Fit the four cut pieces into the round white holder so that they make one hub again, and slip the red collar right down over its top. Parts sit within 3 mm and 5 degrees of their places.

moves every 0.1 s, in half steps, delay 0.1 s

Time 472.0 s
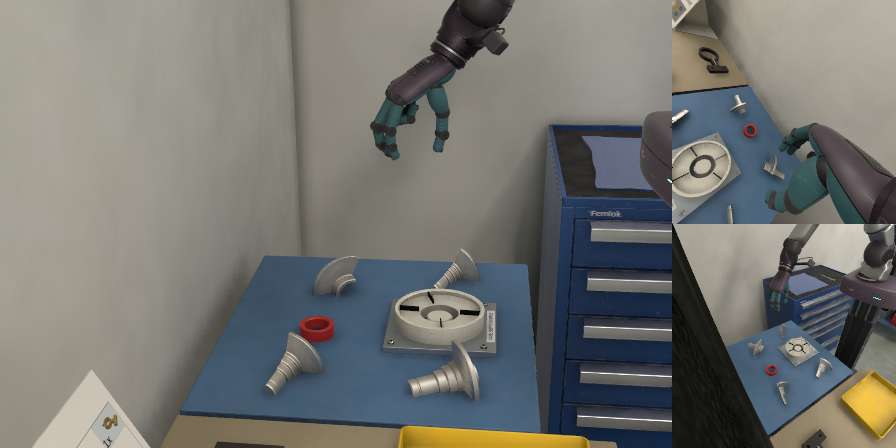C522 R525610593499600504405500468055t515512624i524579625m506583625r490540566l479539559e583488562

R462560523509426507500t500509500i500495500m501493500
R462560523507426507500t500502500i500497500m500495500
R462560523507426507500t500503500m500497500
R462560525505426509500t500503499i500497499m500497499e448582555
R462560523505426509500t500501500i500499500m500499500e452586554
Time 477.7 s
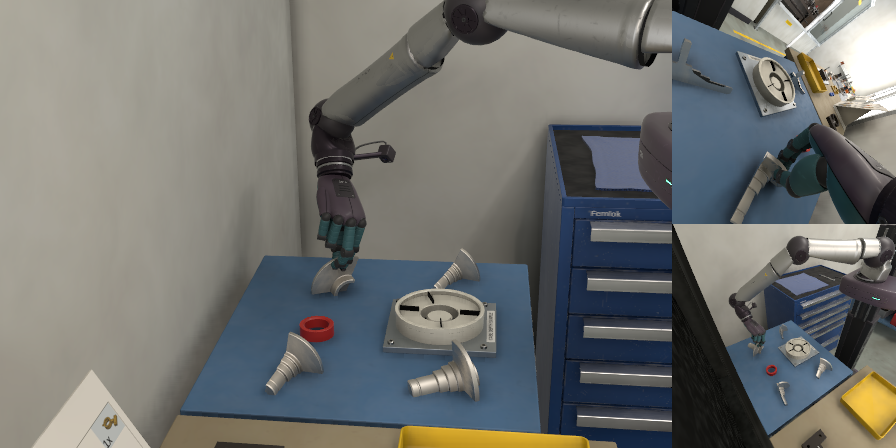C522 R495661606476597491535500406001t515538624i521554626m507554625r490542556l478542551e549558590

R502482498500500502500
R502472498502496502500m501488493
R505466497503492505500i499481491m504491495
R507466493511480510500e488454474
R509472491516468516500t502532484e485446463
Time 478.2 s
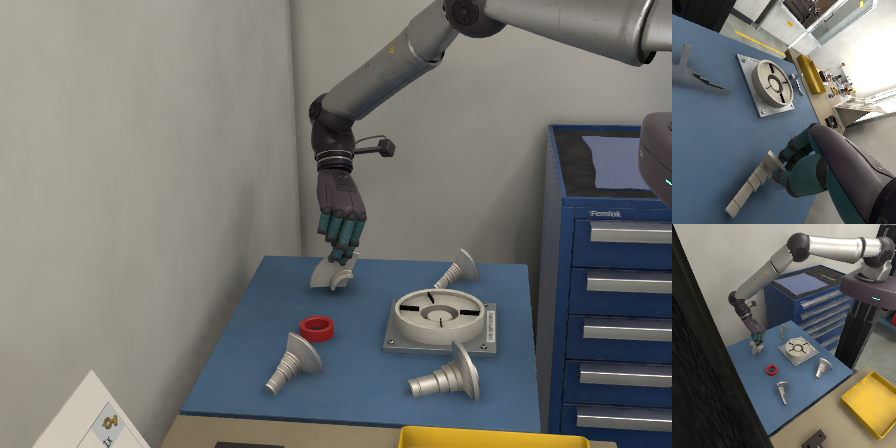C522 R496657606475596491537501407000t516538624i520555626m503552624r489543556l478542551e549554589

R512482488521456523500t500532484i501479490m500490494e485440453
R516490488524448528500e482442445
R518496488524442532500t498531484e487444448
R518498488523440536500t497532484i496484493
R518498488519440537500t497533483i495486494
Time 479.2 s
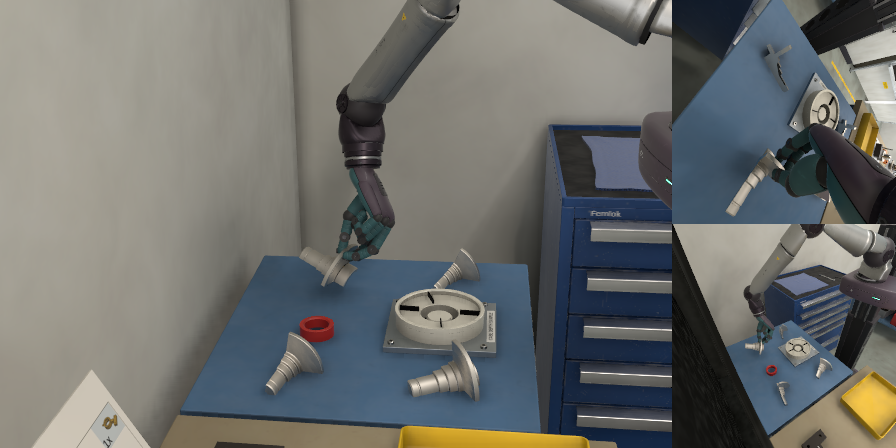C522 R499654601440578482577550461001t518538624i524554626m504553624r489543556l478542551e548532576

R515502496496440542500
R513502494494442542500
R513502494490442541500t496533483i494485493
R511502495486442540500e523532552
R508502497482442538500
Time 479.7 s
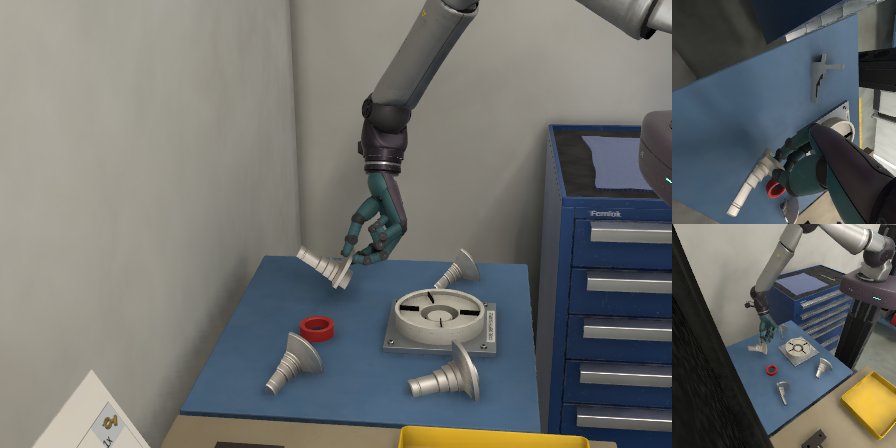C522 R502655599434558452569572492001t517538624i525554626m504553625r489543556l478542551e555532588

R509506495481444536500t496532483i496483492
R507512495482452530500
R507518495485464522500e504556529
R505520497490478515500e492548511
R503518496e488532498
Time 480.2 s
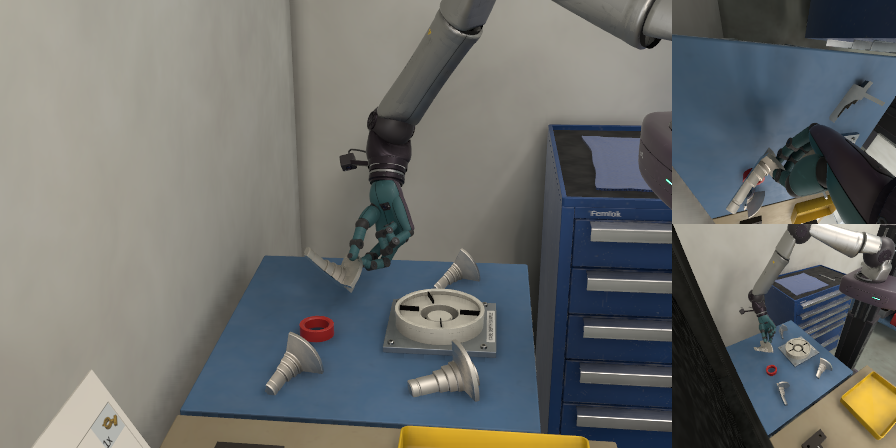C522 R504657597448535422550586505001t517538624i523555626m504553624r489543556l478542551e558543597

R502512498t495532483i496482492
R502504498
R502498498500500502500i499480491
Rt497531484i502477490m501489495
hold
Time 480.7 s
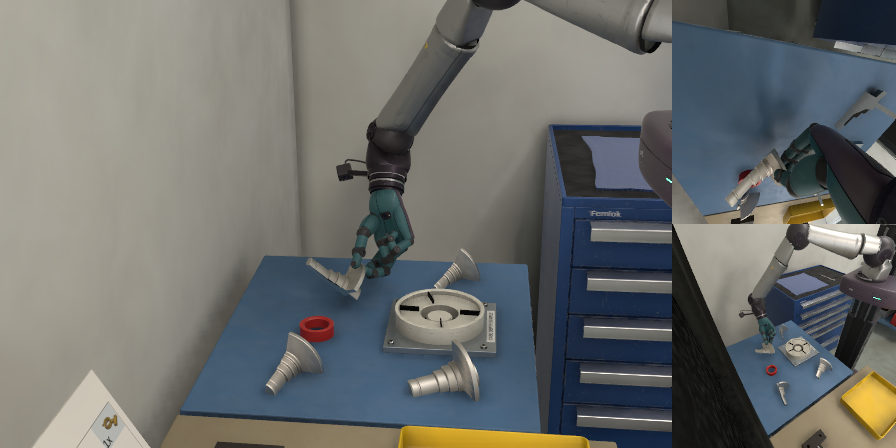C522 R504660597450532419547588505001t514539624i516556626m504553624r489543556l478542551e556547597

Rt496531484i499479491
Ri497485493m501488493
Rt499533484i496488495m501487493
hold
Rt503532484m501484492
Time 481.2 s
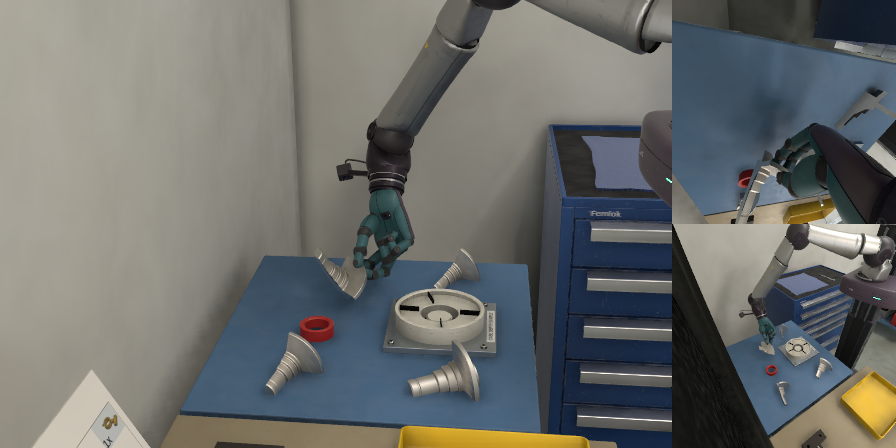C522 R504659597450531419547588505001t509538624i526551625m504556626r489543556l478542551e556547597

Ri495486493
hold
R502500500494498499500t506531485m495486493
R502504500488498498500
R502512502476498497500t510530485m496484491
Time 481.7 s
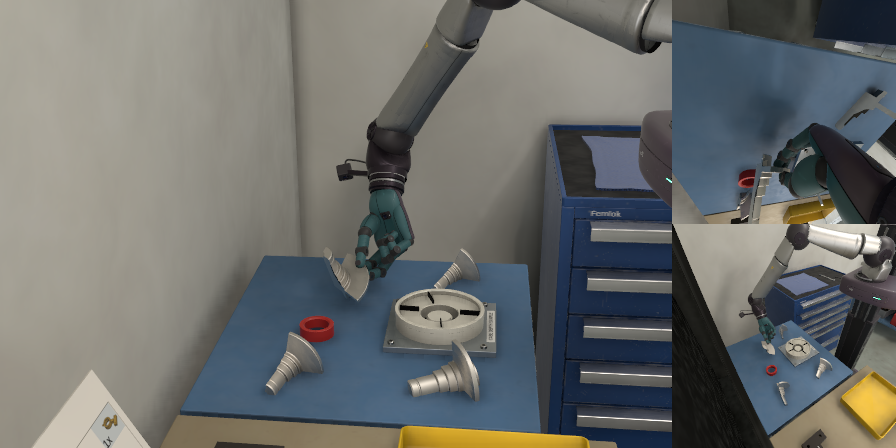C522 R504659597450531419547588505000t506539623i522551624m509556626r489543556l478542551e556547597

R500518502466498495500
R502522502465496493500t511531485i498485493m501483491
R502522502467496493500
R504516501476496497500
R504514499
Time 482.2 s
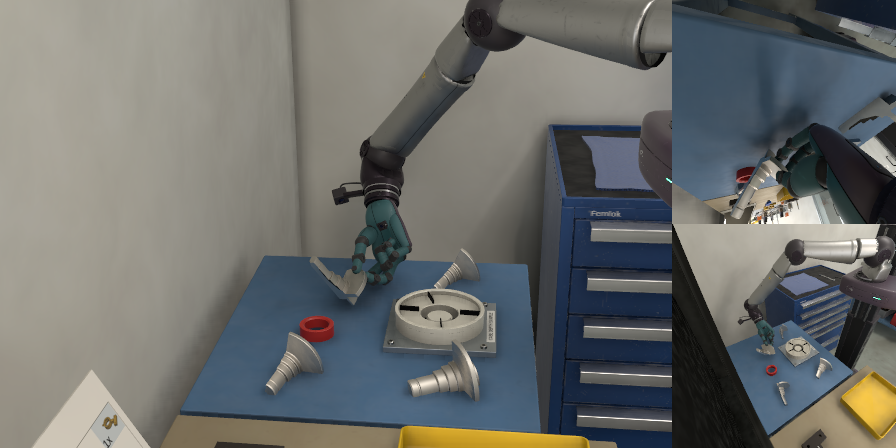C522 R503663597454516413551585488001t512538624i525554626m501554625r489543556l478542551e558565601

R504508499494500501500
R503504496i494482492m504486492
hold
R501500494502500500500t505525489i497487494m504487492
R503498494510498501500t502509497i502495498m502496498
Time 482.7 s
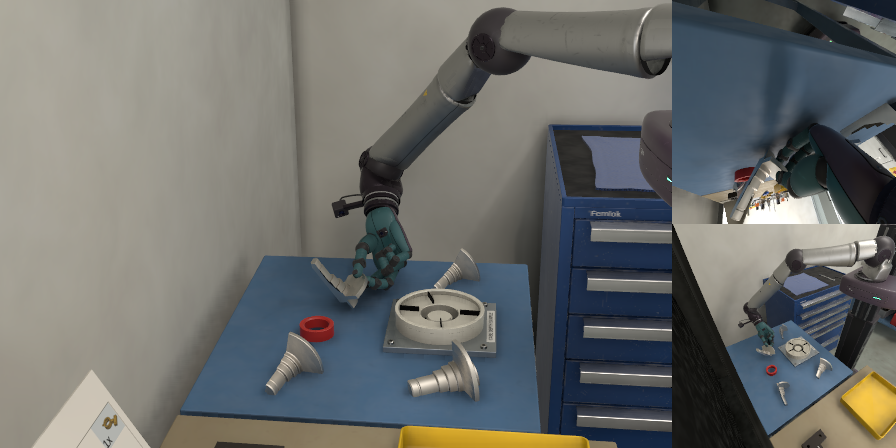C522 R504665597454510412552584483001t511538624i521554625m501554625r489543556l478542551e559572602

R505498495520494505500t501499500i503501500m500501500
R505498497529490508500t501498500i501504501m499504501
R506498501537488509500t501501499i501502500m499502500e473424466
R508496499543486510500t501500499i500503500m499503500
R508496499545486511500t501500499i500505499m501503500r500499502l500499501
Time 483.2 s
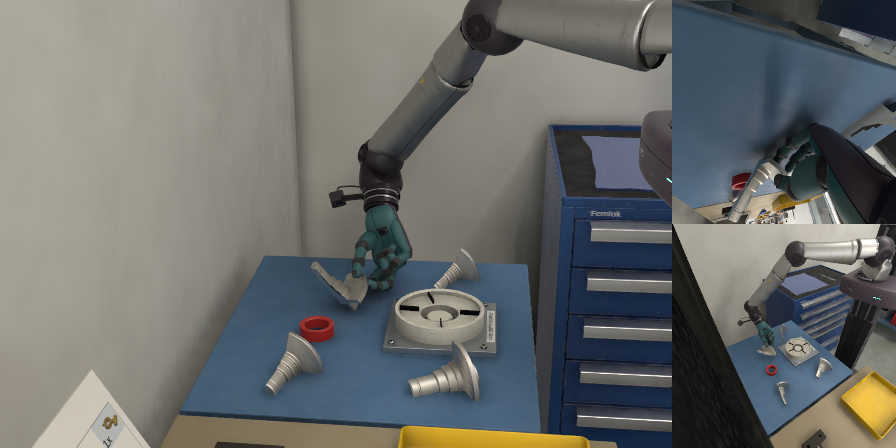C522 R504665597458522412549587498009t511532625i525556626m500556625r489543556l478542551e556562599

R508494497547486511500i500505500m501502500
R509494495547486511500t502499500i500505500m502503500r500500503l500500502
R511494494547486511500t503499500i499503500m502503500r500500504l501499503
R509496491545486511500t503500500i499502500m503503500r500499504
R509498491543488510500t502501500r500500503l501498505
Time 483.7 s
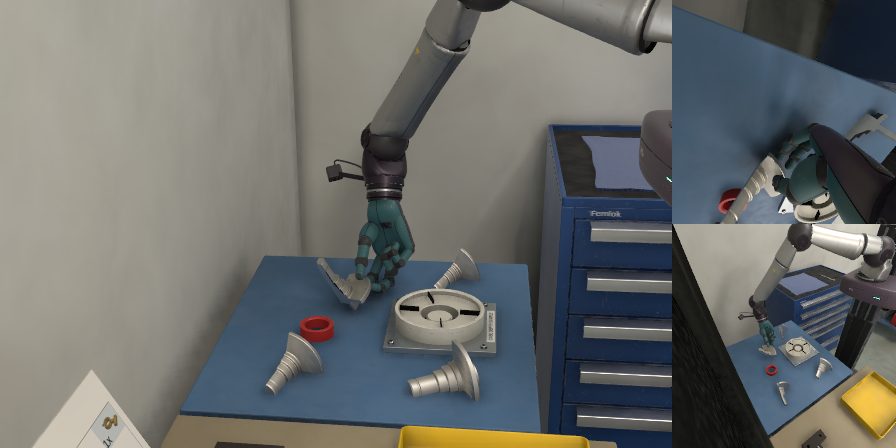C522 R506666597464548420540585533017t514530624i525562625m502560625r490542559l478541553e551545589

R511500494539488510500t501502500m502501500r500500502
R512502500531492507500m502501500r500500502l501499504
R511500506521494505500t500502500r500500502
R510498514
R511496520506498501500t499498500i499501500m500501500r500499501
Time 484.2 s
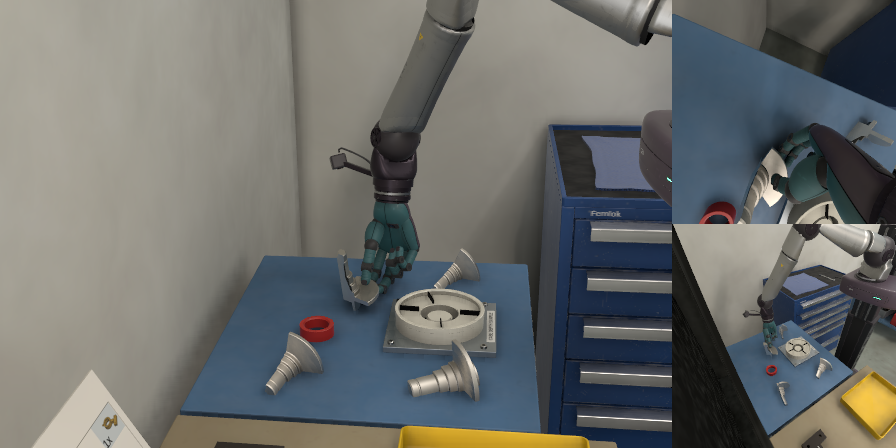C522 R508667597466566433532576557017t516531624i524563625m506563625r490542564l479539559e549535580

R517494525502500500500t499498500
R518488527t499496500i499503500m500503500r500499501
R518474529i500502500
R516458529r500499501
R515440524502504500500
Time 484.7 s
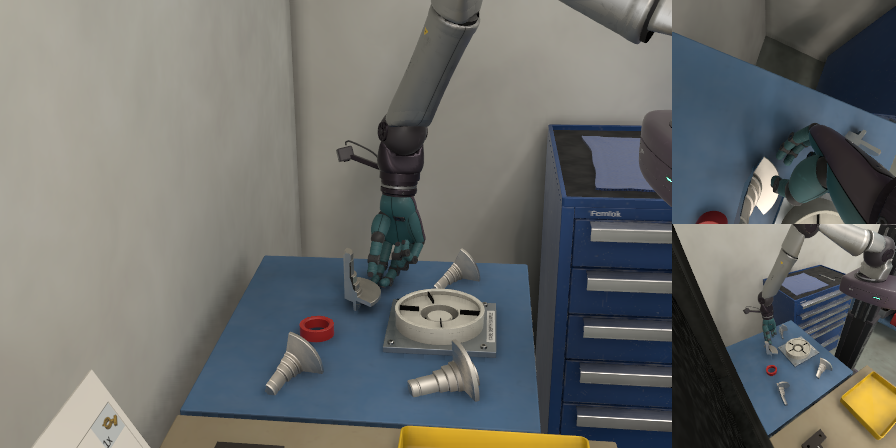C522 R511665602466567434531574559023t515528624i523566625m506566625r490541565l479539559e550534582

R514430518502512498500
R509426509505528497500
R504428499507544493500
R500438488509560491500
R498448484512568490500
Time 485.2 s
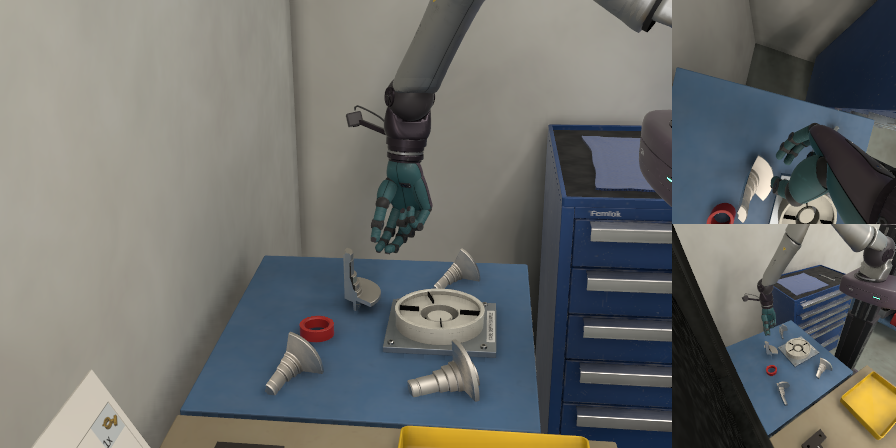C522 R513651606458569441540572556024t515527624i523566625m506566625r490540566l479539559e553522577

R496460483510572487500
R496468483510574487500
R496476483508574485500
R492480483506574485500
R492482483504574484500
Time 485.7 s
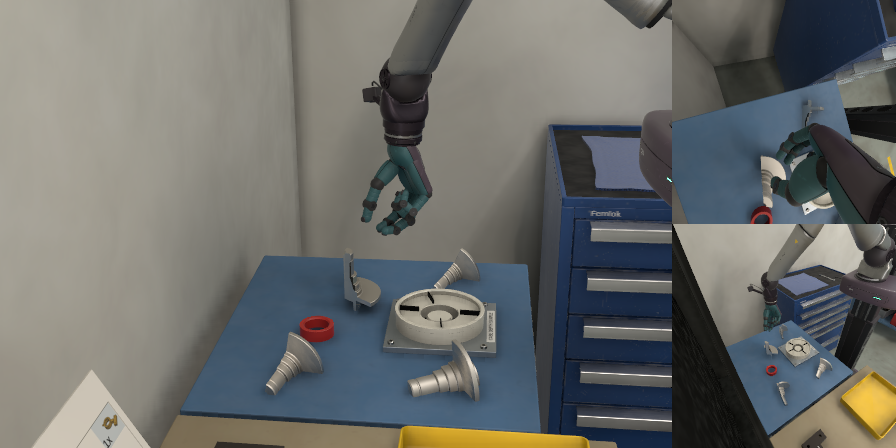C522 R511643604442577474571564531024t515527624i523566625m506566625r490540566l479539559e549516557

R492486483502574484500
R492488483500576484500e482528445
R490490484498576484500
R490490486496574483500
R488492486494574485500
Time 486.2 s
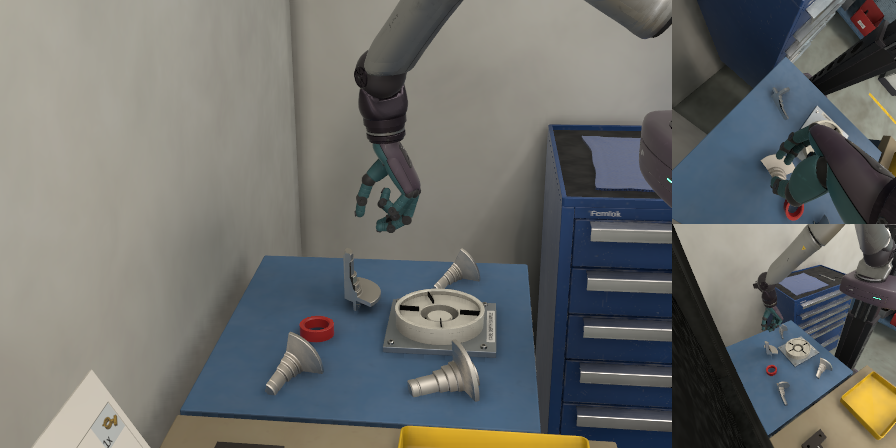C522 R509640602447585508584553487024t515527624i523566625m506566625r490540566l479539559e545522542

R490494486494574485500
R488496486492574487500
R488496488490574486500
R489496490488574488500
R489498490487574490500
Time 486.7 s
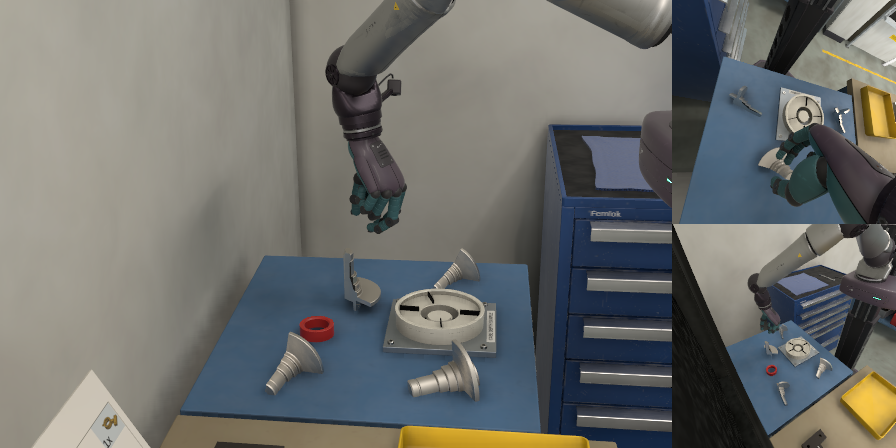C522 R507639599468591527568542441024t515527624i523566625m506566625r490540566l479539559e541529540

R489498490487574492500
R489498492487574494500
R489500492484574496500
R489500492482574497500
R491500493482574497500
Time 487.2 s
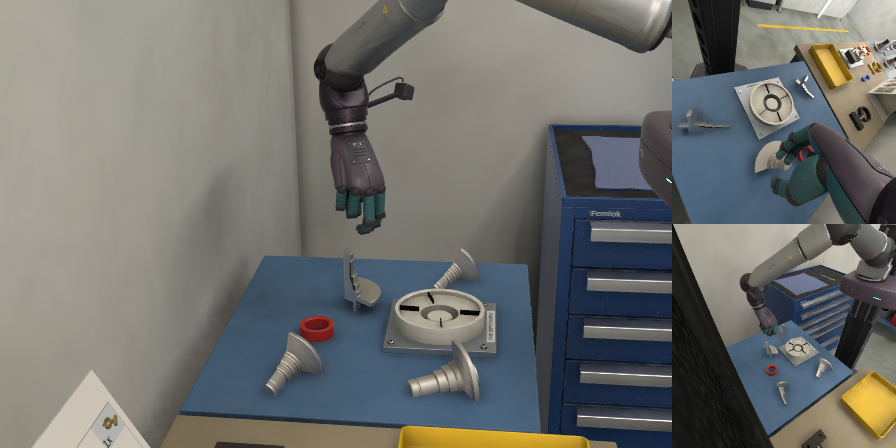C522 R505639597490595530527531409024t515527624i523566625m506566625r490540566l479539559e539533545

R491500495484574500500
R491502493484574502500
R491502493483574504500
R491502493485574506500
R493500495485574508500
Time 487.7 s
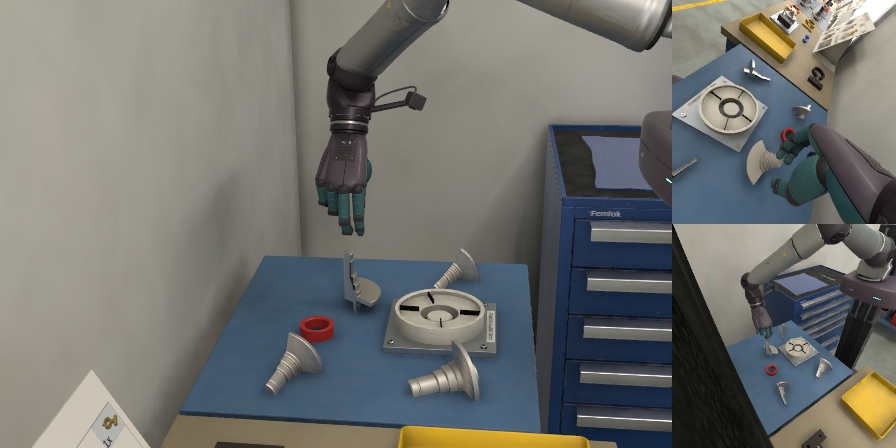C522 R503639595505598518473519406024t515527624i523566625m506566625r490540566l479539559e540533551

R495502495486574510500
R495502493488574510500
R495502493488574512500e516468502
R495504491490574513500
R495502493492574515500
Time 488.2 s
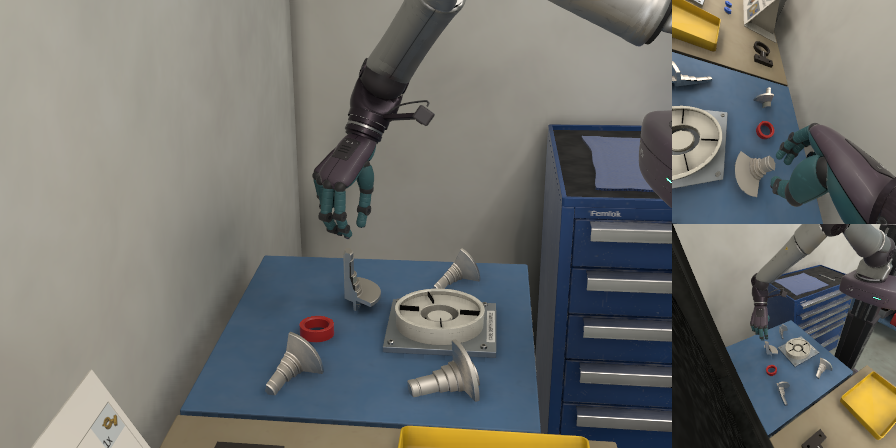C522 R501640594505600505426507433024t515527624i523566625m506566625r490540566l479539559e542528553

R495504491494570515500
R497504492496566514500
R499504492496554512500
R501504494497538508500
R502502498499522506500
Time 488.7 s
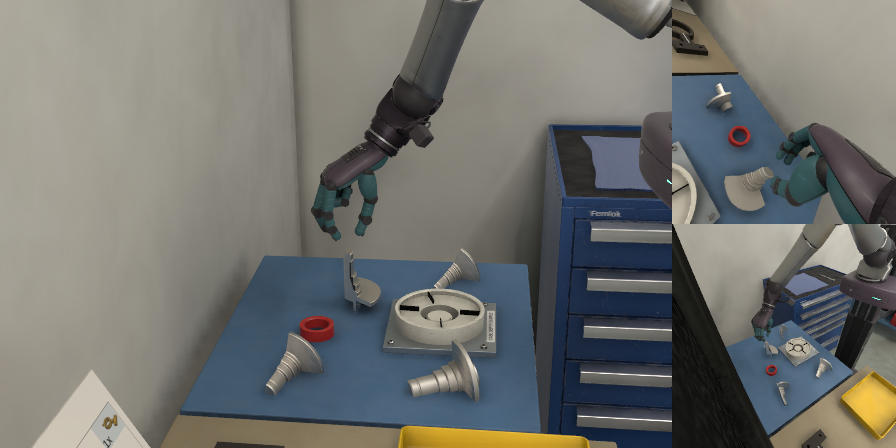C522 R499641592495600499402495479024t515527624i523566625m506566625r490540566l479539559e545522550

hold
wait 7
R502500500
hold
hold
R502504500500498500500
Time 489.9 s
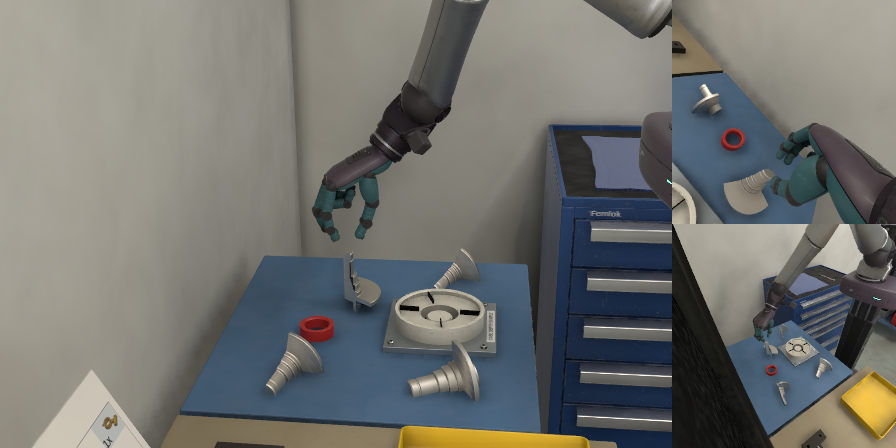C522 R499642591493600499401493488024t515527624i523566625m506566625r490540566l479539559e545521549

R504508499500496500500
R507518497500494500500
R508526497500492500500
R506536499
R504542499500496500500
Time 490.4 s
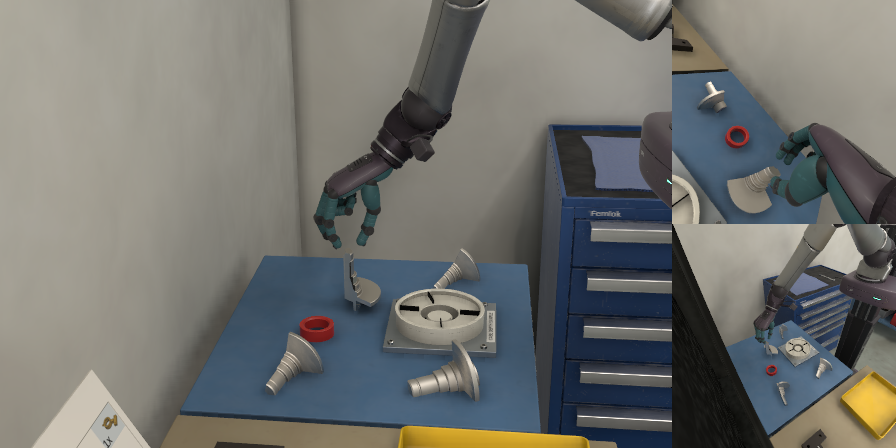C522 R500645591493600499401493485024t515527624i523566625m506566625r490540566l479539559e544523550

R502540500
R502534498t500505500i500496500m500496500
R500524500
R500514500t500505500i500495500m500496500
R500508500t500504500i500495500m500496500
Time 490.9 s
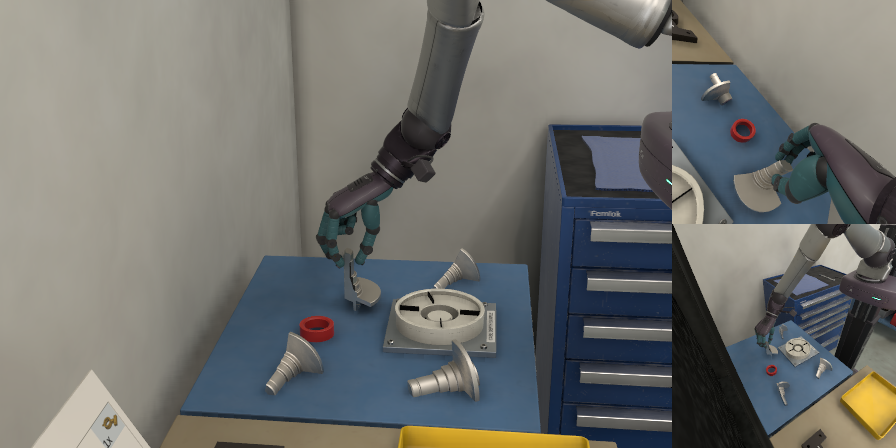C522 R500653591493600499402493483017t515531624i523563625m506563625r490540566l479539559e542530553

Rt500504500i500495500m500496500
Rt500504500i500495500m500496500
Rt500499500i500495500m500496500
Ri500500499m500496501
Rt500502499i500499499m501500500
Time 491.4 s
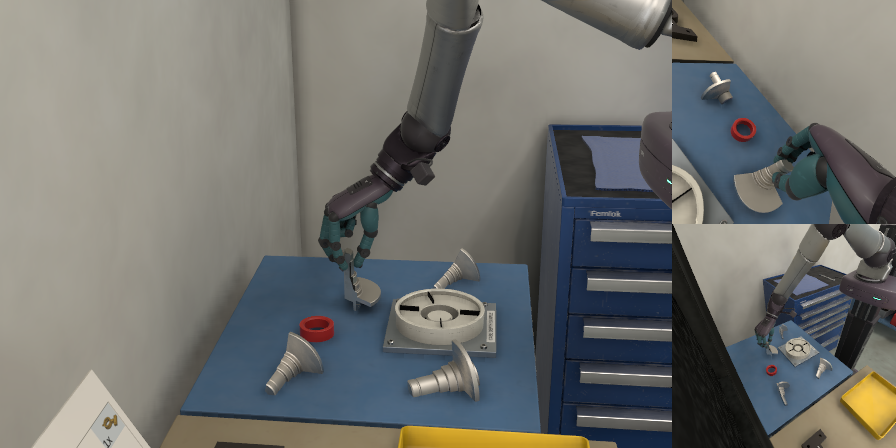C522 R500654591493600499402493483009t515533625i524557626m506557625r490540566l479539559e541531553

Rt501514496i499494498m500497498r500500499l500501499
Rt502522493i498490497m500493496r500500497l500500497
Rt502521492i498489496m499491495l501500497
Rt502520493r500500497l501501497
Rt502519493r500500497l501501497
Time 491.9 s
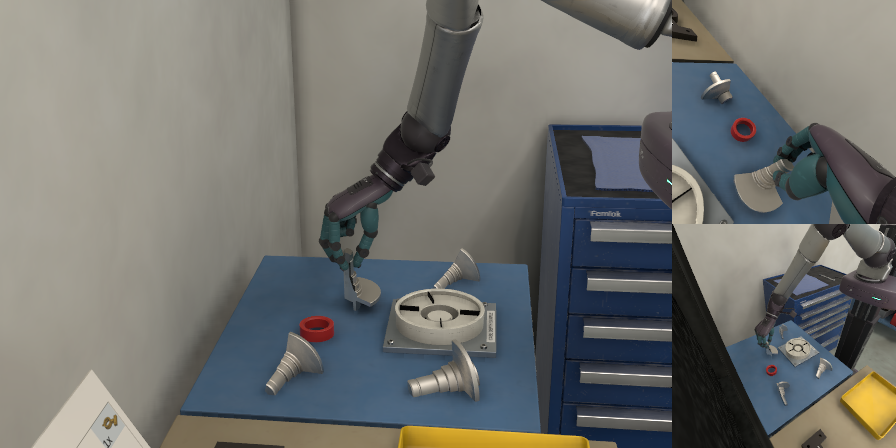C522 R500654591493600499402493484006t515536624i524556625m506557625r490540563l479539557e541531553

R502496500
R502494500r500500497l500500498
R502488500
R502476498t503521492i497489496r500501497l500500498
R504464499500498500500t503524491i497488496m500490495l500501498
